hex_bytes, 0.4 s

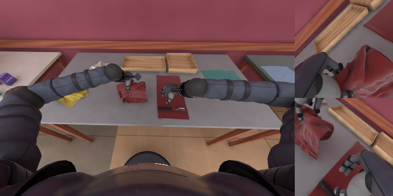R 108 462 330, -17 98 -5, -23 0 97, 34, tips 15 22 125, 23 72 126, 6 71 125, -9 40 66, -22 39 59. L -112 470 429, 0 100 -1, -17 0 -99, 18, tips 14 -20 125, 25 -53 126, 6 -54 127, -11 -43 56, -22 -42 51. Base. Head 0 54. Camera 584, 0 81 58, 100 0 0

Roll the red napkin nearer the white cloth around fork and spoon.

800800800800800800A5E8008008008008008008008008008008008008008008007E772976F800800800F69800800800800800800800800800800800800800800800800800800800800
